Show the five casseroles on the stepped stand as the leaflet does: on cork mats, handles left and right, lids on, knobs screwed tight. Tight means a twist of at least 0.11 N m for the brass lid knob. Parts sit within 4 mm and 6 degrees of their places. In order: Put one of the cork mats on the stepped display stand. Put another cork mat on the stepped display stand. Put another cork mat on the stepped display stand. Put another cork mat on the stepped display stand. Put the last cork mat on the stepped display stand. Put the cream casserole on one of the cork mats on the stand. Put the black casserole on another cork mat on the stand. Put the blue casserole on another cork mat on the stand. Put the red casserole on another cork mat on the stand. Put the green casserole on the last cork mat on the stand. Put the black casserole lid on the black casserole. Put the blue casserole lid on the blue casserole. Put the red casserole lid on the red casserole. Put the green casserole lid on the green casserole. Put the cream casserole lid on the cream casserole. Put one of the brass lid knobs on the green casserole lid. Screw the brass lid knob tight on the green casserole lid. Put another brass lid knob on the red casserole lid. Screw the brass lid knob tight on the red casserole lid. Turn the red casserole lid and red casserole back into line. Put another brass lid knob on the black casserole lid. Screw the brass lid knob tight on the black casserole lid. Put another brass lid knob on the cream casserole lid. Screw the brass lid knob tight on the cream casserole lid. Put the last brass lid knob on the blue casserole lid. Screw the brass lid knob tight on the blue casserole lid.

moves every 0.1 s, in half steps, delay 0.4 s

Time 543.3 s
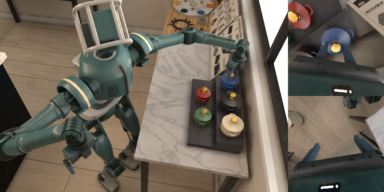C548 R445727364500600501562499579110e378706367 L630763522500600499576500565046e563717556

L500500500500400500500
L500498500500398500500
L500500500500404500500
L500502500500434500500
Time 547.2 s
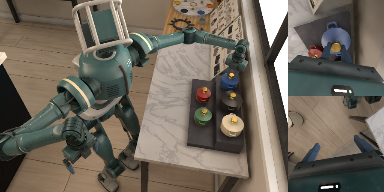C548 R445727364500600501562499579110e378706367 L629764522499600500575500434031e563716556

L500504500500512500500
L500504502500506500500
hold
hold
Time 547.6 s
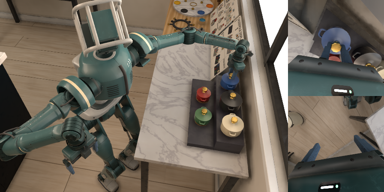C548 R445727364500600501562499579110e378706367 L630764523499600500516500401031e563716555

hold
L500508502
L500510502
L500512502500502500500
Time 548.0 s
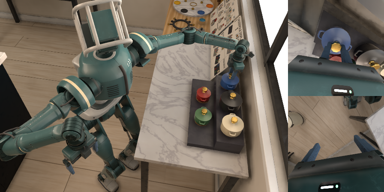C548 R445727364500600501562499579110e378706367 L630764523499600500510500400031e563716556

L500514502500506500500
L500514502500512500500
L502514502502518500500
L502514502502518502500
L500514502500516502500
L500514502500510500500
L502514502502506500500
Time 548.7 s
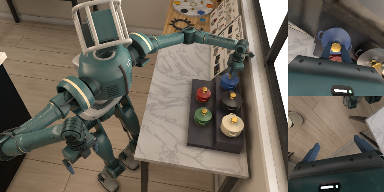C548 R445728364500600501562499579110e378706367 L630764523500600500505500400031e563716556

hold
hold
L501516504
hold
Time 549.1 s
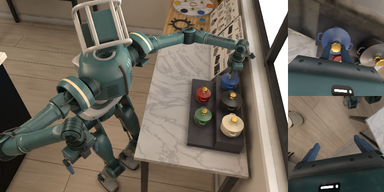C548 R445728364500600501562499579110e378706367 L630764523500600500494500400031e563716556

hold
L502516502500508502500
L500516502500516502500e500496502
L500514502502518500500
L500514502502516500500
L502514502500510502500
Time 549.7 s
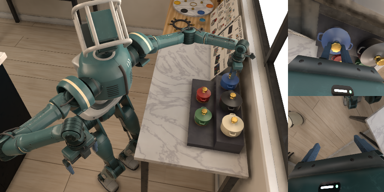C548 R445728364500600501562499579110e378706367 L630764523500600500493500400031e563716556

hold
L502514502502502500500
hold
hold
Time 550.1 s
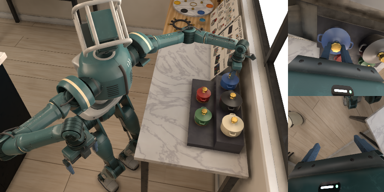C548 R445728364500600501562499579110e378706367 L630764523500600500481500402031e563716556

L502514502500502502525
L502512502
L500508500502500500500
L500494498
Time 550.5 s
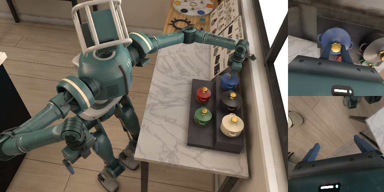C548 R445727364500600501562499579110e378706367 L630764523500600500479500402031e563716556

L500490498
L500494498
L500496500
hold
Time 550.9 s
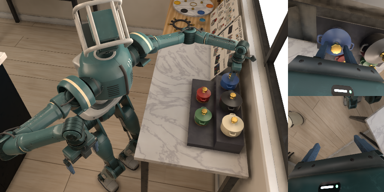C548 R445727365500600501562500579110e378706367 L630765523499600501479501402054e563716556

hold
hold
L500492500500494500540
L500480500500488500540
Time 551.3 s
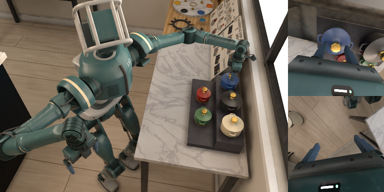C548 R445727364500600501562499579110e378706367 L630763523500600501479501402056e563716555

L500468500500482500540
L500460500500476500540
L494458497500470500500
L489462492500466500500
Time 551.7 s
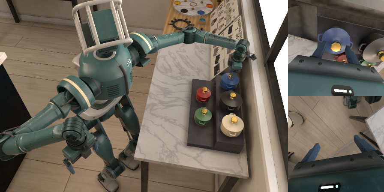C548 R445727364500600501562499579110e378706367 L630762523500600501482501402066e563715556

L484472489500464500500
L480482486500462500500
L478488484500462500500
L480490484500462502500
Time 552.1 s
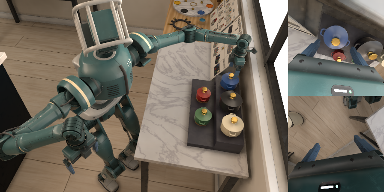C548 R445727364500600501562499579110e378706367 L629754522500600501502501400102e564713555

L480488484500464502500
L481488483500464500500
L481488483500462500500
L481490483500462500500
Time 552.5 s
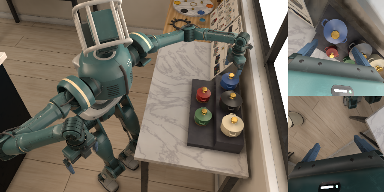C548 R445727364500600501562499579110e378706367 L624750519500600501530501405110e563713557

L480490484500464500500
L480490484500464500500e499492504
L482492485500462502500
L482494485498462502500
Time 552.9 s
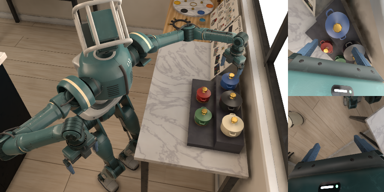C548 R445727364500600501562499579110e378706367 L620747515499600500556501417110e562713557

L482498485500464500500
L484498485500462500500
L484498485500462500500
L485498483500464500500
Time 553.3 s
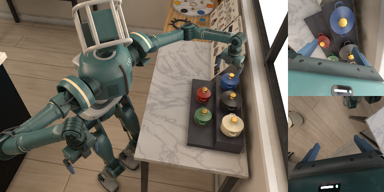C548 R445727364500600501562499579110e378705367 L616745511499600500577501436110e562712558

L484498485500464500500
L482498485500462500500
L482498485500462500500
L484500485500464500500
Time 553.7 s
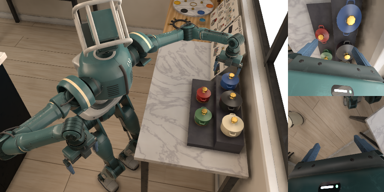C548 R445727364500600501562499579110e378705367 L612744508500600500592500460110e562712558

L484500485500464502500
L484498485500462502500
L484496485500462500500
L484498485500464500500
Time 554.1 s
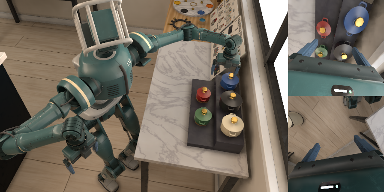C548 R445727364500600501562499579110e378705367 L609744504500600500599500488110e562712558

L484498485498464500500
L487498484498462500500e502494500
L486498485500462500500
L484496485500462500500
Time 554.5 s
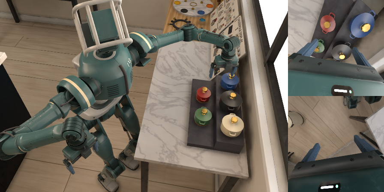C548 R445727364500600501562499579110e378705367 L605744501500600500599500517110e562713557

L482498485500464500500
L484500485500464502500
L484498485500462502500
L484496485500462500500
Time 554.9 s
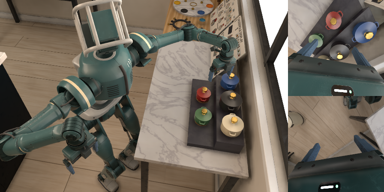C548 R445727364500600501562499579110e378706367 L602743497500600499590500544110e563712557

L484496487500464500500
L484498487500464500500
L484498487500462500500
L482498485500462500500
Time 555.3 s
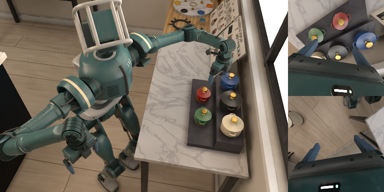C548 R445727364500600501562499579110e378706366 L599743494500600499574501567110e563712556

L485498483500464500500
L485496483500464500500
L486496485500466500500
L488498490500470500500
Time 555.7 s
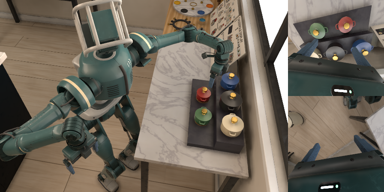C548 R445727364500600501562499579110e378706366 L595742491501600499552500586110e564713555

L489500492500476500500
L491500492500484500500
L495498495500490500500
L498498498
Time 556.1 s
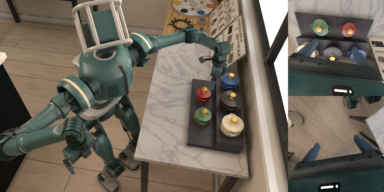C548 R445727364500600501562499579110e378706366 L592741488501600500527500596110e565713553

L500500498500498502500
Le499492504
L500500500500500500500
hold
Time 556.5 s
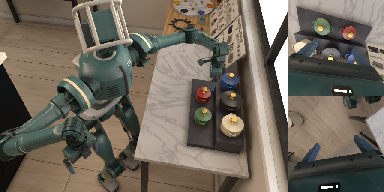C548 R445727364500600501562499579110e378706366 L591741486501600500516500599110e565713552

hold
hold
L492504511
L482506523
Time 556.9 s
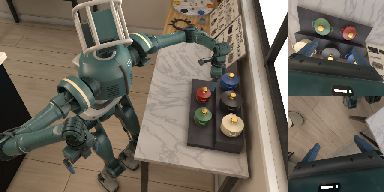C548 R445727364500600501562499579110e378706367 L591741486500600500516500599110e565712553

L472506536
L464506545
L452510557
L442512567
L439514573
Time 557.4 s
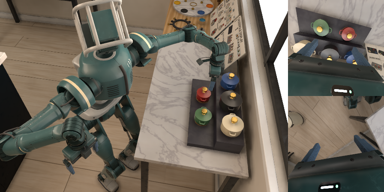C548 R445727364500600501562499579110e378706367 L589742489500600500516500599110e563712555

L441516571
L447514564
L450510556
L460508544
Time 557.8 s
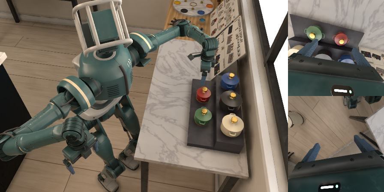C548 R445727364500600501562499579110e378706367 L579744501501600500516500599110e554711569

L472506534
L484502522
L492500511
L497500504
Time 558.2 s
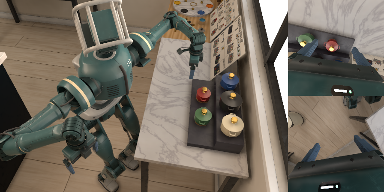C548 R445727364500600501562499579110e378706367 L567747515501600500516500599110e538707584

hold
hold
L500500500
hold
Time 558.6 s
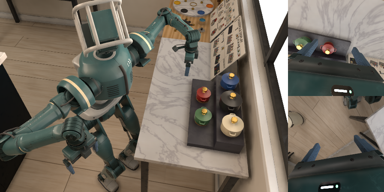C548 R445727364500600501562499579110e378706367 L562747520501600500516500599110e531705588

hold
hold
hold
hold
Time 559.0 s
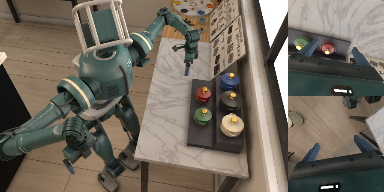C548 R445727364500600501562499579110e378706367 L562748520500600500516500599110e530705588

hold
hold
hold
hold
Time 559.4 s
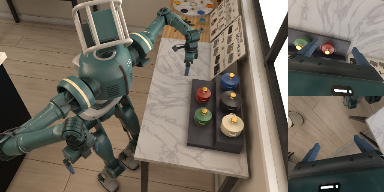C548 R445727364500600501562499579110e378706367 L562748520500600500516500599110e530705588

done
